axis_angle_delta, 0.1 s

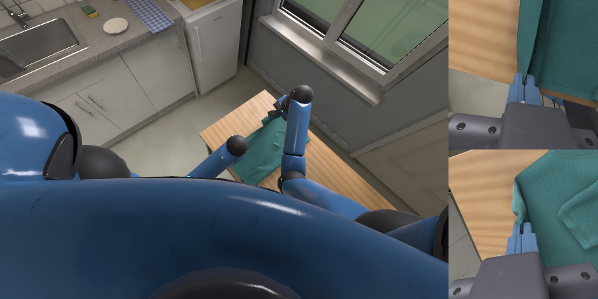R 583 -148 932, 25 14 -96, -62 -74 -27, 3. L 338 42 892, 16 13 -98, -63 -75 -20, 5. Base. Camera 85 12 1620, 36 8 -93, 21 -98 0

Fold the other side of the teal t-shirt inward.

right position: -1.7 -2.3 0.1; rotation: 0.71 -0.69 -0.14 3.6; gripper: 0.1
left position: -0.5 -0.6 0.3; rotation: 0.76 -0.65 0.00 2.5; gripper: 0.7
base: 0.0 0.0 0.0
